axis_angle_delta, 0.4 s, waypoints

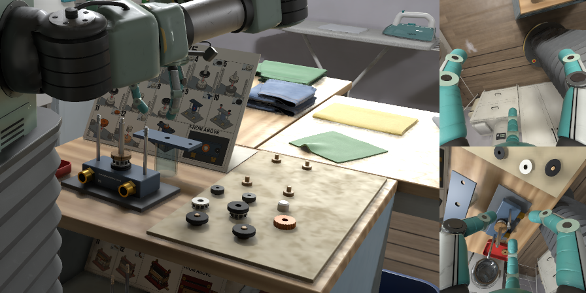R 488 -232 1063, 0 0 -100, -92 38 0, 57, tips 0 -37 146, 32 18 146, -32 18 146. L 360 275 1176, 0 0 -100, 0 -100 0, 142, tips 0 82 147, 71 -41 147, -71 -41 147. Base. Camera -762 -519 1429, 94 12 -33, 15 -99 7

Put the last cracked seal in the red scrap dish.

right position: 2.3 7.7 -1.1; rotation: 0.62 -0.78 0.10 0.1; gripper: 5.8; thumb: 0.0 0.0 0.0; index: 0.0 0.0 0.0; middle: 0.0 0.0 0.0
left position: 0.0 0.1 0.0; rotation: -0.99 0.12 0.03 0.1
base: 0.0 0.0 0.0
